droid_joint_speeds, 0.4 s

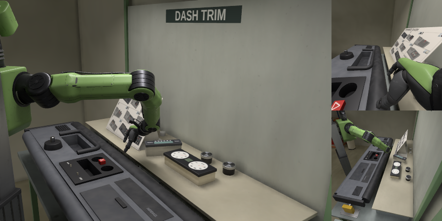R joints -43 100 99 31 104, 413 -343 957, -8 51 -86, 92 37 13, 51, tips 15 1 125, 15 91 126, 6 44 74, -10 41 66. Torso joints 734. Base. Camera -879 -794 1505, 94 19 -27, 20 -98 1

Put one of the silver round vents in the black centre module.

[0.19, -0.21, -0.09, -0.49, 0.19, 0.47, 0.000, 0.000, 0.000, 0.000, 0.000, 0.000, 0.000, 0.000, 0.000, 0.000, 0.000, 0.000, 0.000, 0.000, 0.000, 0.000]
